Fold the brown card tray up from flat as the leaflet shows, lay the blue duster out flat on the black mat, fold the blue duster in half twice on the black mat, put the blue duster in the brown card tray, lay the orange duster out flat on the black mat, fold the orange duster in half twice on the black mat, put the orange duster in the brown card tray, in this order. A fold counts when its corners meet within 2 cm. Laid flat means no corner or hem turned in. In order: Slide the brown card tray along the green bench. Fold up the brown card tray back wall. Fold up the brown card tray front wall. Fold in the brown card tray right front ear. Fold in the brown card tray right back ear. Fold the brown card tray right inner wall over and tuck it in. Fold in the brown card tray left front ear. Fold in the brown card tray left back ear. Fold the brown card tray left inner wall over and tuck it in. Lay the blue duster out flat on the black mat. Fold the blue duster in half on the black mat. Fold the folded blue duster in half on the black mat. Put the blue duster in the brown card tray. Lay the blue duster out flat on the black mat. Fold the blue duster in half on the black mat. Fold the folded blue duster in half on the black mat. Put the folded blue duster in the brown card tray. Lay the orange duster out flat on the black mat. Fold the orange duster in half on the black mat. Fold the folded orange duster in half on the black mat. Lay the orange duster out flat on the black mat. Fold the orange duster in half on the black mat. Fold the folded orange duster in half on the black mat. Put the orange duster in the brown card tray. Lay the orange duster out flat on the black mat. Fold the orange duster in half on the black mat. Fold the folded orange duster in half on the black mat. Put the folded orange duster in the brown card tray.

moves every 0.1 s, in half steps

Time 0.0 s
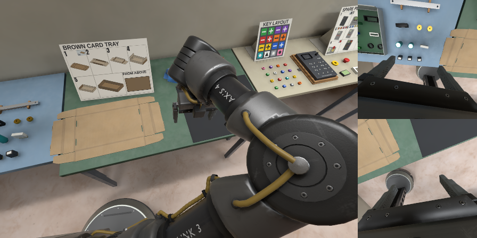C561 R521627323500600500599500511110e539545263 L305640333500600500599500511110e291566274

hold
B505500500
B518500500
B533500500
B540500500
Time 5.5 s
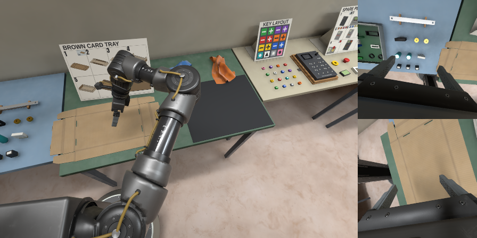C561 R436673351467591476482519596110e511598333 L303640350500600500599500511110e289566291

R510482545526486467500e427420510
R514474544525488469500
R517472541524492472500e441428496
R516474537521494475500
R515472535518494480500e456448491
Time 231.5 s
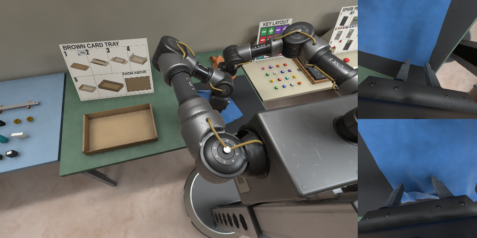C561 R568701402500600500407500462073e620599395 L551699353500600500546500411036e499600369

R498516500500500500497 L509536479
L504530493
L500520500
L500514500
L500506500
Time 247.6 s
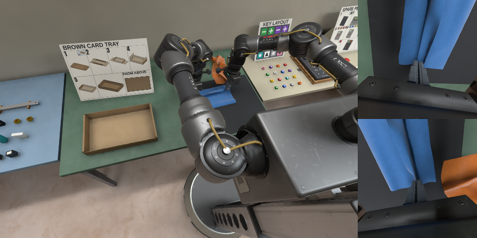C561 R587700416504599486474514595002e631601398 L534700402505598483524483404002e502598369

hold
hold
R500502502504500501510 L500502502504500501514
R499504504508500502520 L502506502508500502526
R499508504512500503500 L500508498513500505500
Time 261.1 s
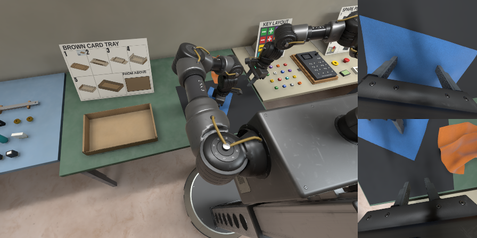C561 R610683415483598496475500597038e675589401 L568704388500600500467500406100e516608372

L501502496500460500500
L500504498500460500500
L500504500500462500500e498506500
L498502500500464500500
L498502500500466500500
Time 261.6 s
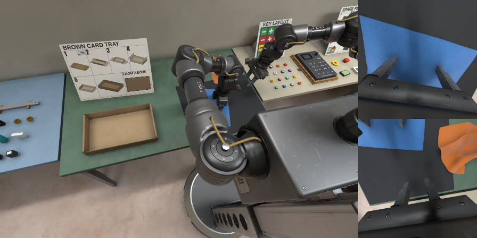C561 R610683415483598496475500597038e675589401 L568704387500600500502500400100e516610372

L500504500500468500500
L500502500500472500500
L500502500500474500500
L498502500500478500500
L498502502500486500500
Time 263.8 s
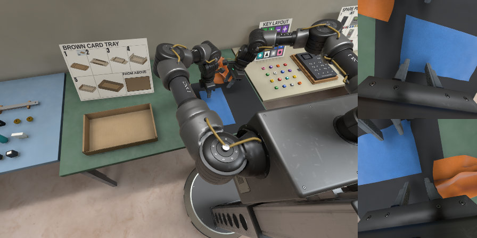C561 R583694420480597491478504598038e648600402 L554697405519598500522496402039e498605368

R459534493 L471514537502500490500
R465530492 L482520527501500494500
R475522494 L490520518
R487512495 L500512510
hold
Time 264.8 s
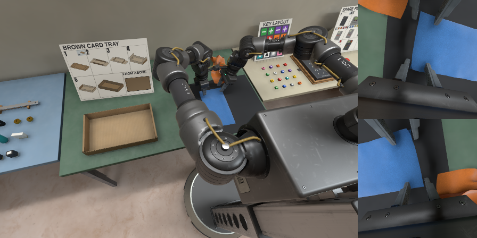C561 R575701418479598492479504598038e640606400 L550701411523597501521496402039e498609367

R500516498 L499518496
R500514498500500500497 L498516498
R500512498e496502499 L500510498
R501508496500500500491 L500506498500500500495
R501502496 L501504496
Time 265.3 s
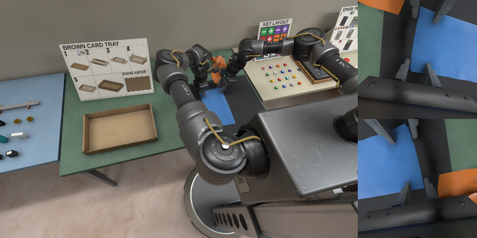C561 R575704418479598492479504598034e639607400 L549704410523597501521496402039e498611367

R500500492498500502495 L501504494498500500489
R500500492 L502504490
R502502492498500500494 L502504492498500500495
R501502494498500500500 L504504493
R502502492496500499494 L502504492496500499494
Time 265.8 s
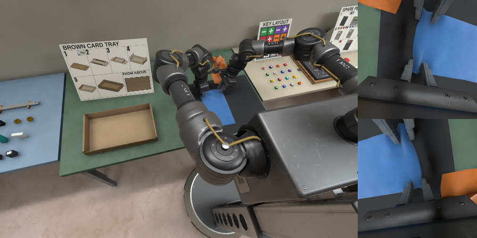C561 R576704416479597491479505598023e640607400 L550704409523597500521495402023e497611367

R502502492494500499500 L502504492
R502502492494500499494 L502504492496500499494
R502502492494500499500 L502504492494500499500
R502502492494500499496 L502504492492500498497
R502502492494500499500 L502504492492500498500
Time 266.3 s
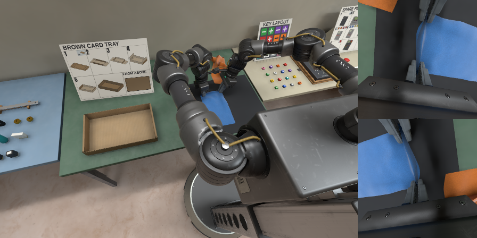C561 R576704414480597487479509597006e639607400 L550704407524597496521491403009e498611367

R504502493494500499495 L502504492494500499500
R504502491 L500504492e502494502
R502500492 L500504490
R502500492498500498500
hold
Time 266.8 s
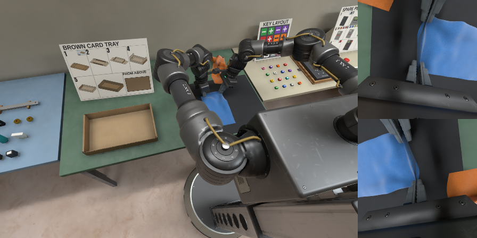C561 R576704413481597484479512597002e639608400 L550704406525597494521488403007e498610367

hold
L498502498498500500495
hold
hold
hold
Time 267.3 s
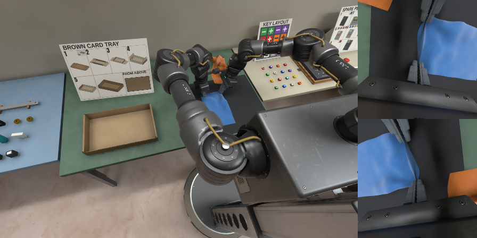C561 R576704412481597483479512597002e639608400 L551704406525596493521487403004e498610367

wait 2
R500496500 L498500498
R500490500 L498494498
R500480500 L498482498
R502470498 L500468498
R503458495 L501456494
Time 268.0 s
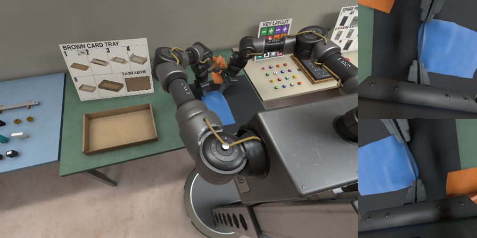C561 R576701412481597484479512597002e640605400 L550701405525597493521487403004e497608367

R504452491 L503452488
R502464492 L502466490
hold
L498498500
hold
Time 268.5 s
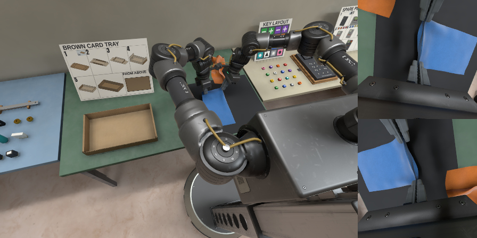C561 R577694411481597484479512597002e642601401 L551694404525596493521487403004e495605367

hold
hold
R503490486506500501500 L503488488508502502500
R506480473514502503500 L505476477514502503500
R509472459518502504500e539476507 L509468461518502504500
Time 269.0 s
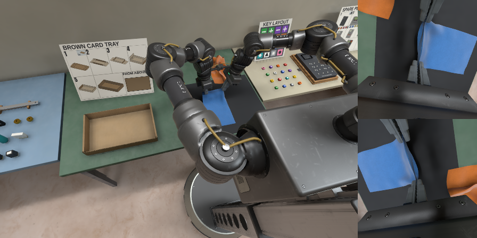C561 R577692408480597489479506598002e645600401 L551691401524597498521493402003e492603365

R511472449518500504500 L511470451516500503500
R513474443516500503500 L513476443516500503500
R514480438516500503500 L513484439516500503500
R513488431516500503500 L513490433516500503500
R516496428516500503500 L516496428516500503500
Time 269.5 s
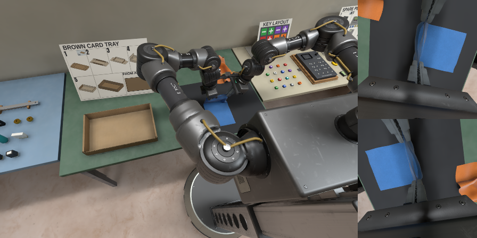C561 R580687395477597502480493598002e652596402 L554687388521597511521506402003e485601362

R517506426516500503500e490504500 L515506425516500503500
R516514428516498503500 L516514430516500503500e513514505
R515526434516498503500 L514526436516500503500
R513532441516500503500 L513532443518502504500
R512538447516500503500 L511540449517502506500
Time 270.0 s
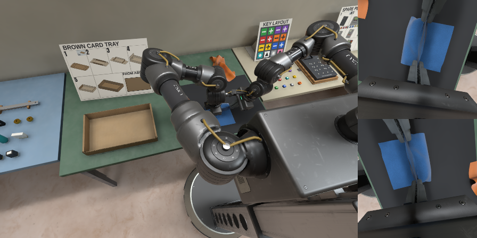C561 R584692376473595516480478595002e647600402 L558692370518595526520522405003e487606363

R510538453518500502500 L510536457517500506500
R508536463518500502500 L508534465516500503500e548532515
R506530473516500503500 L506528475516500503500e547518517
R503516486510500502500 L501518486510500502500
hold
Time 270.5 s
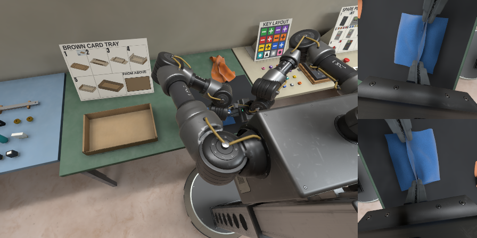C561 R586699369471592527480466592002e635608399 L559699364515592537519534408003e498613366

hold
hold
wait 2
R500506490 L502504490
R501510478 L503508478e523506509
R502512474 L504510472
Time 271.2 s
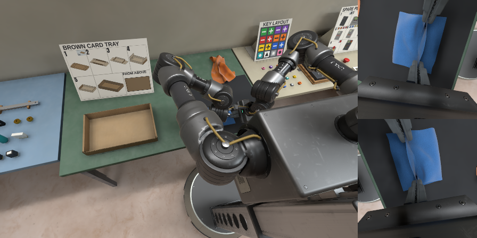C561 R586700368471592527480466592002e633610398 L560699362515592537519533408003e499614367

R503510476 L503508476e536494514
R504508482 L504504482
R505504489 L505502489e530482513
R503502495 L502500492
L500500498
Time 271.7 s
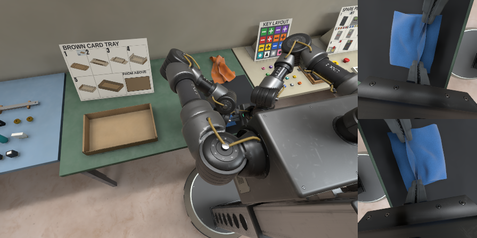C561 R587701364471592527480466592002e628611396 L561701358515592537519534408003e506612369

hold
hold
hold
R501498496502500500515 L501500496500500500514
R502498492500500500518 L502500490500500500516
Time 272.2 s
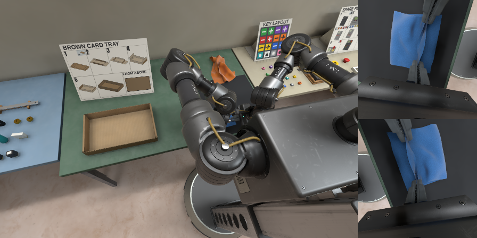C561 R586701364471592527480466592002e628611396 L560701358515592537519533408003e506612369

R503498488 L501500486
R505498487496500499510 L503500484496500499509
R506500483492500498500 L504500482492500498500
R504500480488500497500 L504500480488500497500
R505502477484500497500 L505502479486500497500
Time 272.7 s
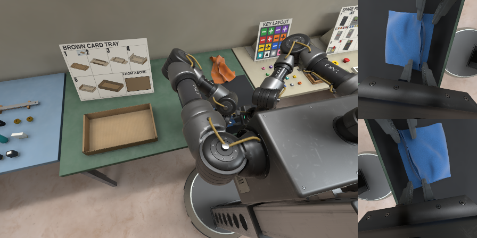C561 R588701360472593523480471593023e628612396 L561701354516593532520529406024e507612370

R506502475484500497500 L508502475484500497500
R508502475484500497500 L508502475484500497500
R508500475486500497500 L508500475484500497500
R507498477486500497500 L505498477486500497500
R505492479488500497500 L505494479488500497500
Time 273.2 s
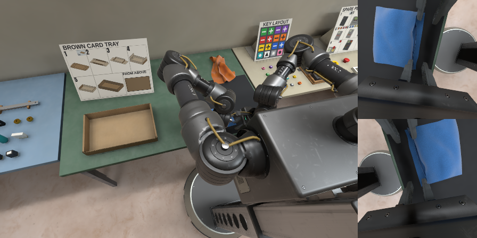C561 R589701354475596513479482596023e632613397 L563701348519596521520518404024e503613368

R506482483490500498500 L502484482490500498500
R509470488490500498505e510466508 L497470485490500498505
R515454497488500497500 L490452490488500497500
R516442502486500497500 L485442495486500497500e464434494
R512458503490500498497 L486458497490500498497
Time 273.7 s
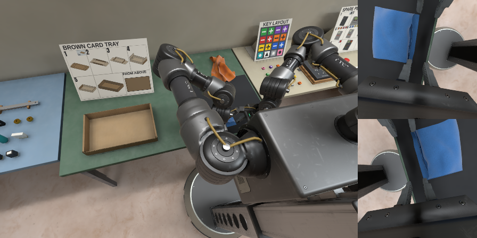C561 R592693352477597502479493598028e637604400 L561692344521597511521507402029e498604368

hold
R502498500
hold
R500500500
hold
hold
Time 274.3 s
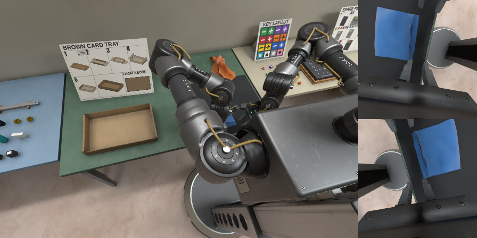C561 R593690352477597500479495598026e639602400 L561690344521597509521505402026e496601367

R495500511498500500503 L500502510498500500497
R489502522497500497493 L499502524496500501492
R482504537495500497500 L498504538494500501500
R475506546495498497486 L497506549494498501495
R474510552493498496500 L497510552491498502500
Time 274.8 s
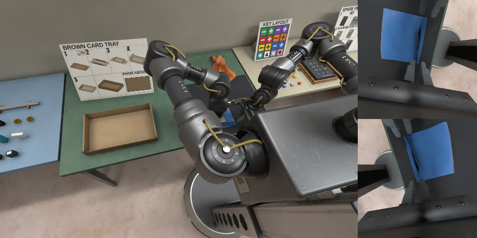C561 R589691358479598497478498598014e643602401 L560691351521598506521501402014e492601366

R474514552493500496500 L497514552491498502500
R480526543495500497500 L497526542
R486538534497500497500 L498540528496500501500
R494542517 L499540514
R496536507500500500503e497522495 L501534506500500500503
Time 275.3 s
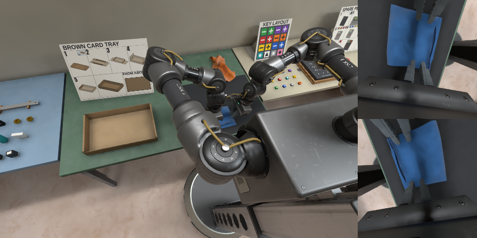C561 R585698368482598493478503598014e646607401 L560698360519598500522496402014e490606364

R500526500 L502526500
R500522500 L500522498
R500518498500500500495 L500518498
R500512500 L500510500500500500495
L500506500
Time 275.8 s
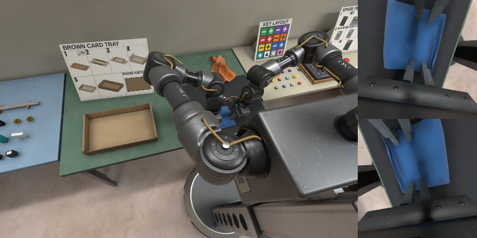C561 R585704368482598493478503597012e646610400 L560703360520598501522497402012e490611364

L500502500
hold
hold
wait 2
R500500498502500500505 L501500496500500500505
R501500496502500500512 L501500494502500500512
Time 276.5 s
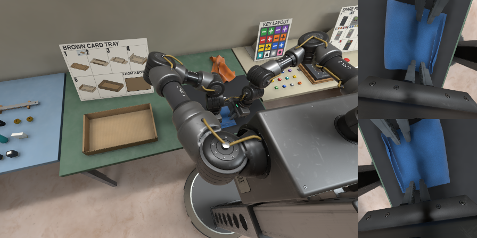C561 R585704368482598493478503597012e646611400 L560703360519598501522497402012e490611364

R502500492 L502500492
R502500490500500500519 L502502492502500500517e505496503
R502500490 L502502492
R502500492502500500507 L502500492500500500507
R502500492 L502500490
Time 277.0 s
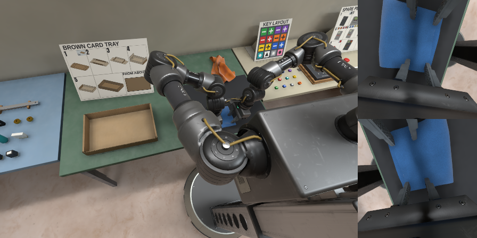C561 R585704366482598494478502598038e645611400 L560703358519598502522498402038e491610364

R502498490500500500506 L502500490500500500506
R502500490 L502502490
R502500492500500500505 L502500492500500500505
R502500492 L502500492
R502500492 L501500494
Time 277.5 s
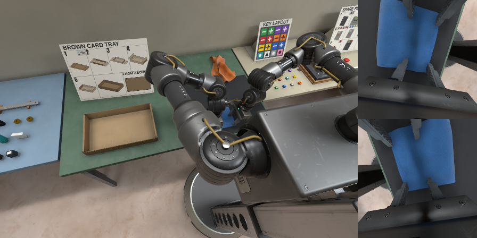C561 R586704364482598494478502598049e645611400 L561703356519598503522498402049e492611364

L501502496
hold
hold
R500490500 L500490498
R500478500 L498480498
R508464502 L496466499
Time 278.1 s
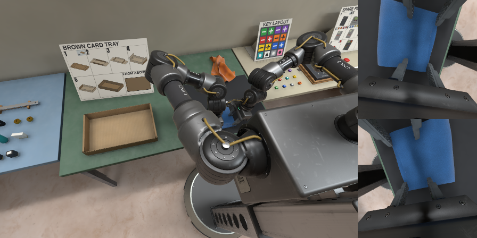C561 R586702363482598494478502598049e644610400 L561702355519598502522498402049e492610364

R518456504 L490456498
R533450509 L485448495
R540454513 L481452494
R531470509 L486470497
R514488503 L494488499
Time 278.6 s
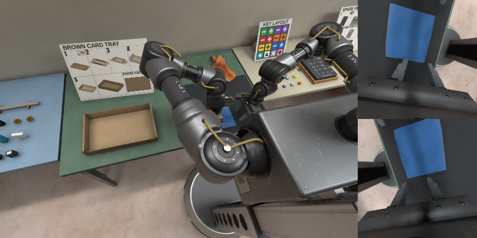C561 R593691365482598494478501598049e652601402 L557691354519598503522498402049e488600364

R502498500
hold
hold
R510496512500496498500 L502500509500500502500
R520490529502492498503 L506502520499500506503
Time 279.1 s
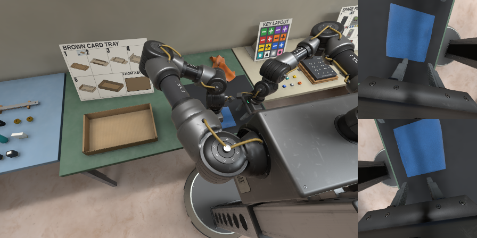C561 R594691366482598494477502597049e653601402 L557691355519598502522498402049e488600364

R534484551503488497500e547472502 L511504535496498507500
R543482563503484497500 L514504546496498509497
R549480572503482497495 L515504553495498511500
R550478571505482497500 L515506551495498511493
R547476572505482497500 L515506551495500511500
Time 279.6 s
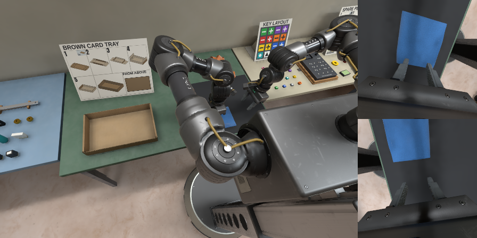C561 R604686381485599495465500594048e667594402 L560692366511599499523496403045e497598368

R547476572505482495500 L515508551495500511500e551488518
R549478572505482495500e541466491 L518510549498500510500
R549480572505482495500 L521514546498498510500
R549478574505482497500 L523522536498498508503
R548480570503484497500 L525532526499498506500
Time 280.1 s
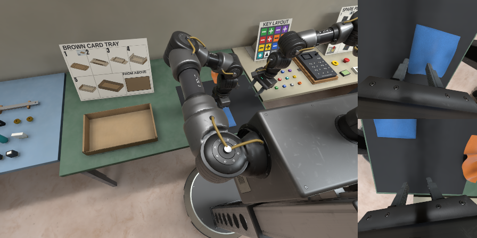C561 R616681399489599497450498587047e678587400 L565695377503600496524495403045e510598372

R542482559503486497503 L523532515
R531486544503490497500 L519524508
R518492522 L510514502500500500496
R505496507502498498495 L502506500
hold
